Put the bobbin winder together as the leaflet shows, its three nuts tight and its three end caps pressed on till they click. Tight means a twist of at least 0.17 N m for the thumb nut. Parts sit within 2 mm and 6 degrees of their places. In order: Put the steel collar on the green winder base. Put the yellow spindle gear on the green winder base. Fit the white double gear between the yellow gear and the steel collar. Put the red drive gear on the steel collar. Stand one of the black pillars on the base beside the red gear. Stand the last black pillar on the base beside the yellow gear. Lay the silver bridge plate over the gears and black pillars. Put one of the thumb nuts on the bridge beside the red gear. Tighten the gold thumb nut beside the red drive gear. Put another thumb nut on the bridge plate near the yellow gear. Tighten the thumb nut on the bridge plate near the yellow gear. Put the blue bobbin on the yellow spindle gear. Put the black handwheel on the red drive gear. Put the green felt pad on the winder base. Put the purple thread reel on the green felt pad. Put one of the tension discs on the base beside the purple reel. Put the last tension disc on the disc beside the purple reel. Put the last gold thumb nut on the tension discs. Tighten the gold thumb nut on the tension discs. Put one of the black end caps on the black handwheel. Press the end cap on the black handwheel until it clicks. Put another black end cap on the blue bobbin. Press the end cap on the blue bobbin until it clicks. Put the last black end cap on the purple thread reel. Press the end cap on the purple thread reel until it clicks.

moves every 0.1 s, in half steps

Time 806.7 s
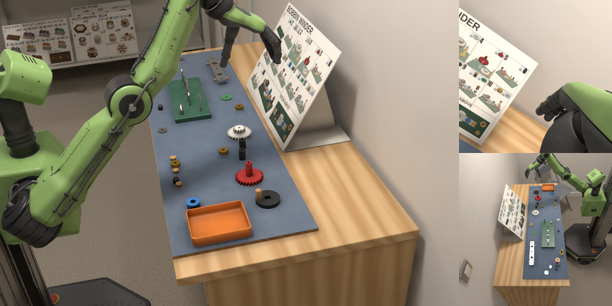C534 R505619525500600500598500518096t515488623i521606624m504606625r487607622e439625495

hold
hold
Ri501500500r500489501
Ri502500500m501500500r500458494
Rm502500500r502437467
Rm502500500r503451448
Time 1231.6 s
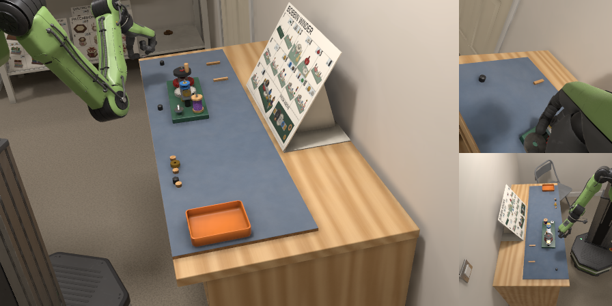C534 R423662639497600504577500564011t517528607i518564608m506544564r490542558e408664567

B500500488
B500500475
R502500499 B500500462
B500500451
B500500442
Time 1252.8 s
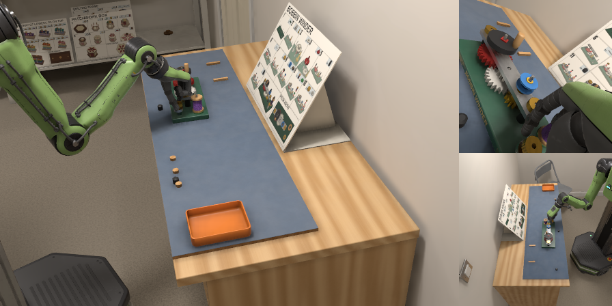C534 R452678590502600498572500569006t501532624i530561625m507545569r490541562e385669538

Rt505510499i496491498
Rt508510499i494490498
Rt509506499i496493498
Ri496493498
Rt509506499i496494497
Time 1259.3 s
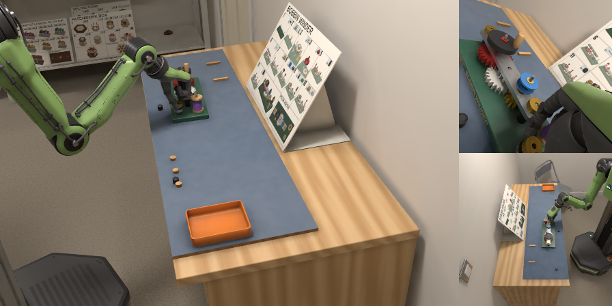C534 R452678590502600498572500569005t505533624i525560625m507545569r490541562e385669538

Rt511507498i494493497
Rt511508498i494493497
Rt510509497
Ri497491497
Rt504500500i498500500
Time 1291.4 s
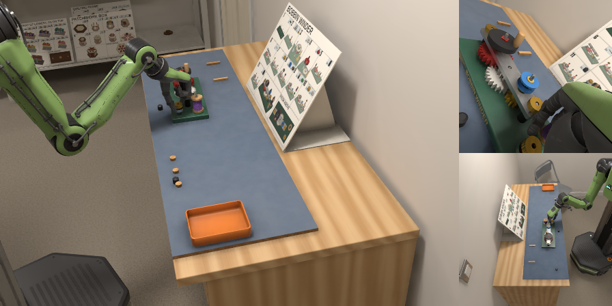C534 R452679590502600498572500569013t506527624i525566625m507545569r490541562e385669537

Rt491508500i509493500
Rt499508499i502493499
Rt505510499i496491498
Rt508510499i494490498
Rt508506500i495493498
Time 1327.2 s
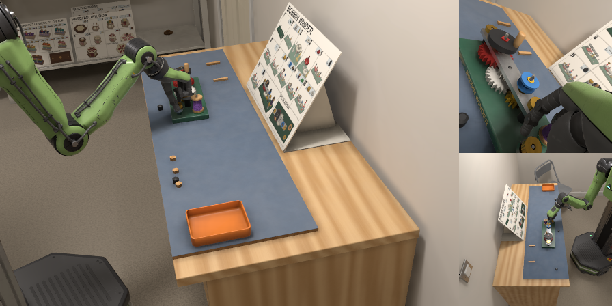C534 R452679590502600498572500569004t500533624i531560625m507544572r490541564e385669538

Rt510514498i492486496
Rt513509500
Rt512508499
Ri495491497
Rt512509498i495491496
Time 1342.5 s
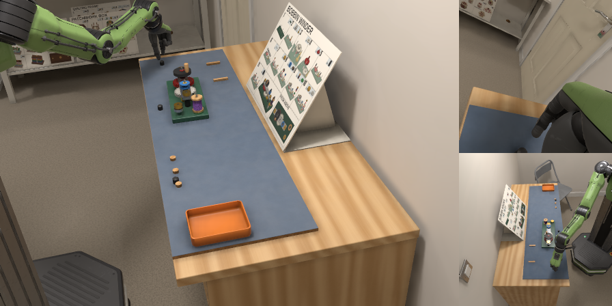C534 R428682692500600500525500597017t515524624i515569625m506543574r490540566e397635601

hold
hold
R500500500
hold
R500504500
R500512500500502500500
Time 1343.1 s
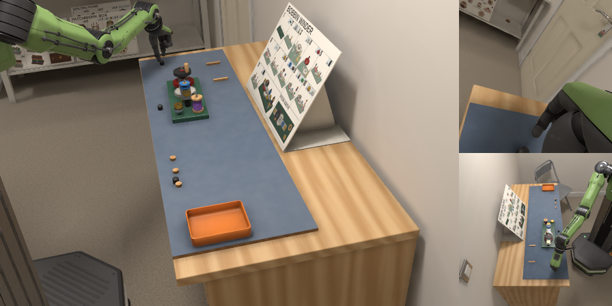C534 R428683692500600500525500597017t515524624i515569625m506543574r490540566e397635601

R502518499
R500522500
R500518500
R500514500
R500508500
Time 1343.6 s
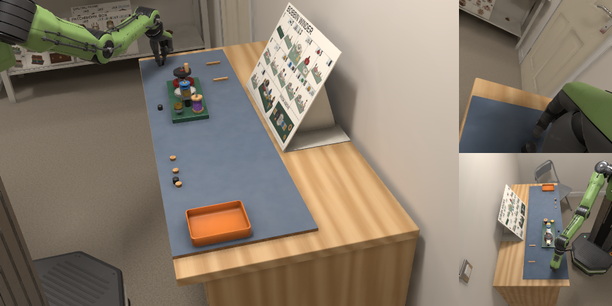C534 R428688692500600500526500597017t515524624i515569625m506543574r490540566e397635601

hold
hold
hold
R500500500
hold
R498502501
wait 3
Rt500506500i500495500
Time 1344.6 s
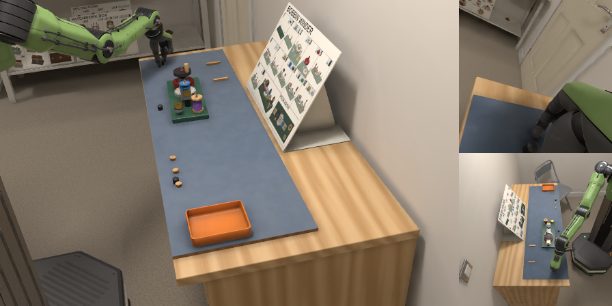C534 R428688692500600500526500597017t515524624i515569625m506543574r490540566e397635601

hold
Rt500505500i500494500
Rt500504500i500494500
Rt500504500i500494500
Rt500505500i501494500
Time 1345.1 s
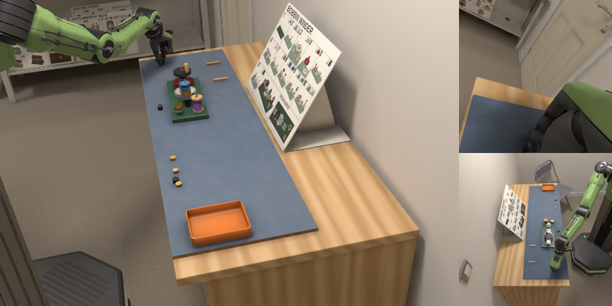C534 R428688692500600500526500597005t515532625i515561626m506543574r490540566e397635601

Rt500501499i500498499
Rt500505498i501494498m500500499
Rt501510496i502489496m500500497r500500497
Rt501514496i502487496
R500494500i502488496m500500497r500500497
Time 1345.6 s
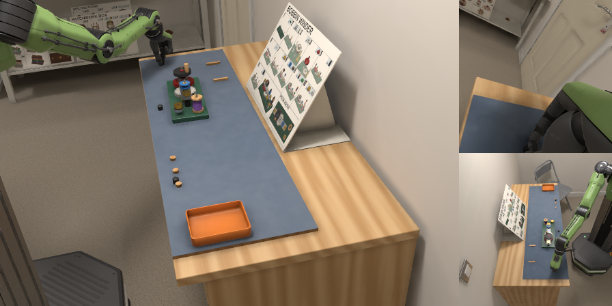C534 R428688692500600500526500597003t515533624i516559625m506544572r490540563e397635601

R501484497m500500497r500500497
R505472491500502500500m500500497
R509464481m500500497r500501497
R518460458500506500500
R529460429500512500500m500500497r500501497
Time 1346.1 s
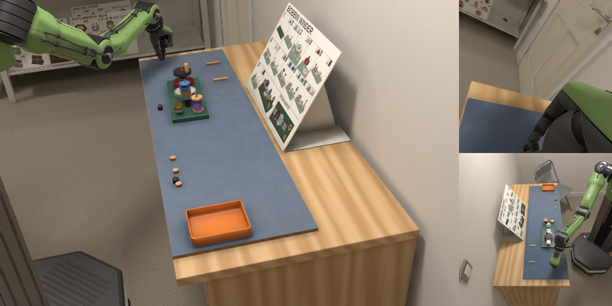C534 R430681688500600501528500596003t515533624i516559625m506544568r490541559e396639598

R538462410498516501500
R540464405498520501500t502512497m500500497r500501498
R541466404498524501500
R541470404498526501500
R541468404498526501500t502512496m500501498r500501499
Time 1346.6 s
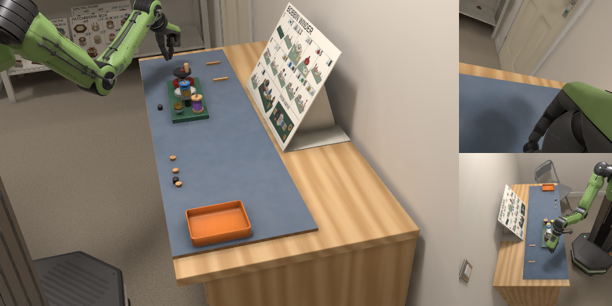C534 R440671664500600501545500589003t515533624i516559625m507544564r490542557e398653583

R541468404498530501500
R540468406500530500500
R538472412498530501500
R534478425498528501500
R529486443498522501500
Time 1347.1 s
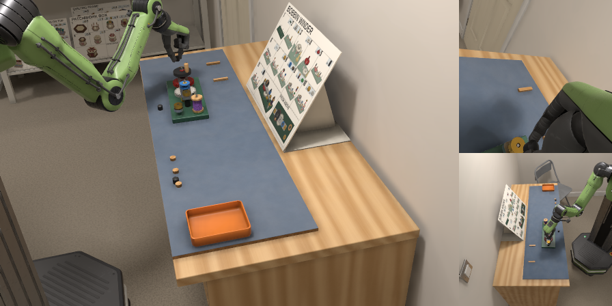C534 R450664641500600501567500574003t515533624i516559625m507545562r490543556e406658570

R519498460498516501500
R511508477
R506510489500504500500
R505506496
R502502499
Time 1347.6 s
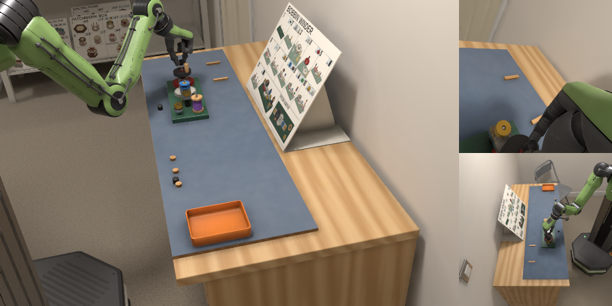C534 R453664635500600501573500569003t515533624i516559625m507545562r490543556e408659565

hold
hold
R500500500498500501500
R500504500
R500508500
R499510498
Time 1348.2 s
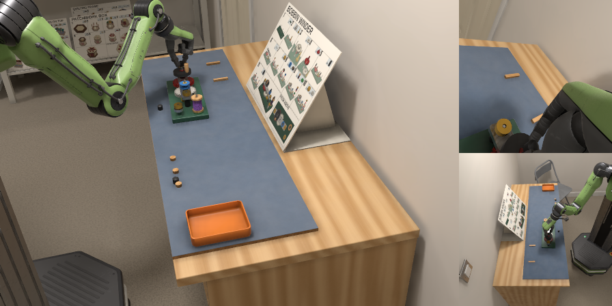C534 R453666635499600500573501569003t515533624i516559625m507545562r490543556e408659565

R499510498
R500512500
R500514500498498501500
Rt503512496
R498502501500500500500
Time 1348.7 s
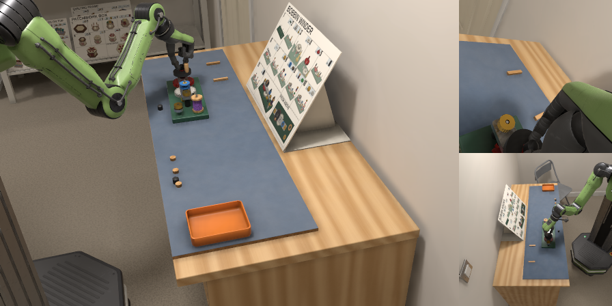C534 R453668635499600499572501569003t516533624i516559625m507545562r490543556e407660564

hold
R500500500
Rt501511497i501489496
Rt501505498i501495498
Rt499500500i501500500
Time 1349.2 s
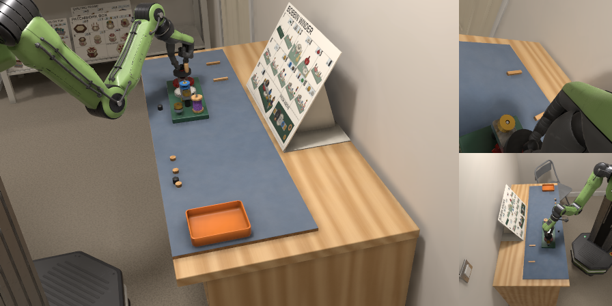C534 R453668635499600499572501569004t517533624i516559625m507545562r490543556e407660564

Rt500499500i500502500
Rt500498500i499503500
Rt500496500i499503500
Ri500503500
Rt500498500i500503500m500499504r500499504
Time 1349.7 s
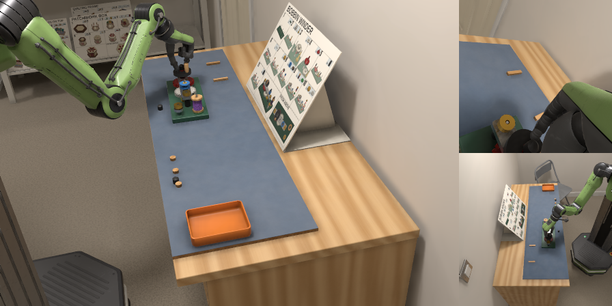C534 R453668635499600499572501569011t516529624i516564625m507545563r490543556e407660564

Rt499499500r500499505
Rm500499508r500499505
Rm500500505r500499505
R500496500r500499505
R500492500501500497500m500500502r500499504
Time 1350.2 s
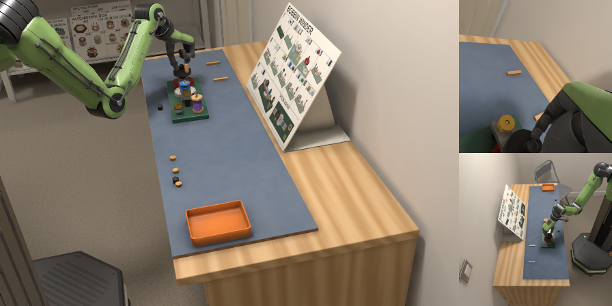C534 R453668635499600499572501569012t515528624i516566625m507544570r490541565e407660564

R500486500m500500502
R500484500502500499500m500500502
R496482495m499500502
R488486488
R484492485m500500502
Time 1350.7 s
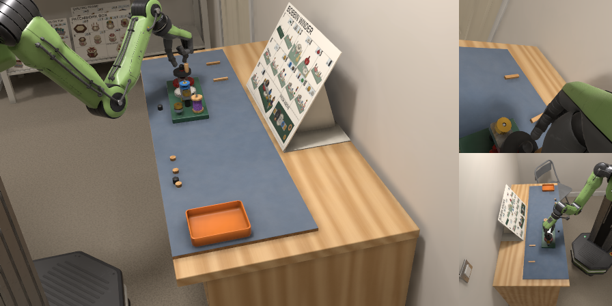C534 R451664633500600500572500569011t515528624i516566625m506543573r490540566e408660564

R484498485i499500500
R489500490
hold
hold
R500502500
R500504500
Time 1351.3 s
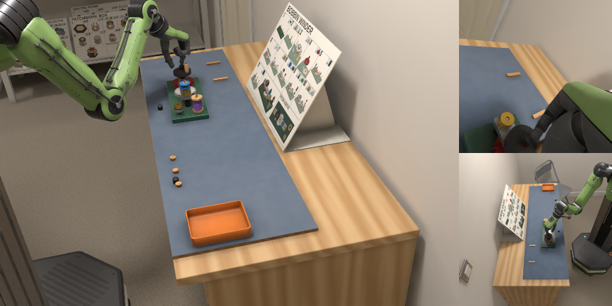C534 R450664631500600500572500569012t515528624i515566626m507543574r490540566e406661563

R499508498498498501500
R499508498
R499512498
R500516500
R499520498
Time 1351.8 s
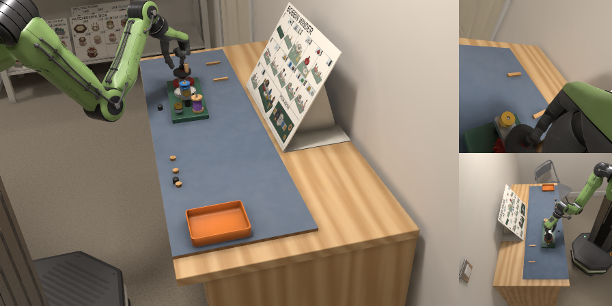C534 R450665631501600501572499570012t515528624i515566625m507543574r490540566e406661562

R499520498
R499522498
R499524498
R499526498
hold
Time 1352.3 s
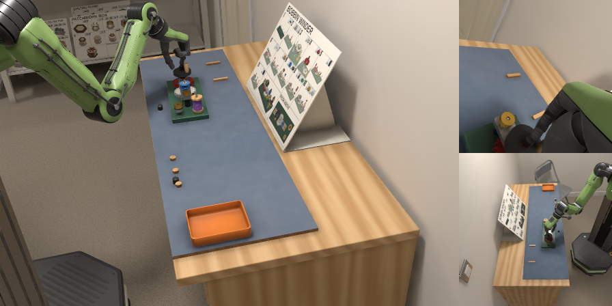C534 R450665631502600502572497570011t515528624i515565625m507543574r490540566e406662562

hold
R499520498
R499512498
R499506498
R499500498
R498496501i501501500
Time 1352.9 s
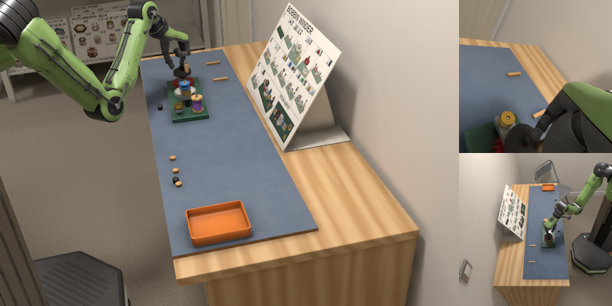C534 R450665631501600500572499569012t515528624i515566625m507543574r490540566e406661562

R500494500
R500494500500500500500
Ri499500500
hold
hold
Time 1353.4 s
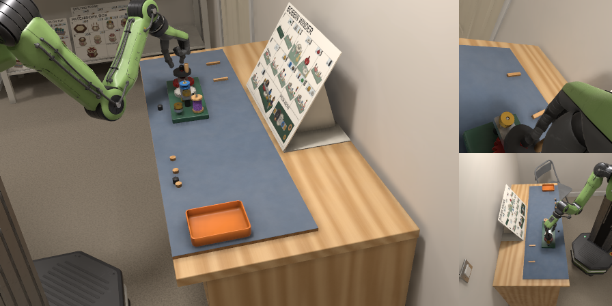C534 R449664631500600500572500569012t515528624i515566625m507544575r490540566e406661563

R496484500
R487468501500496500500
R465464510500486500500
R442474513500478500500
R438488513500476500500
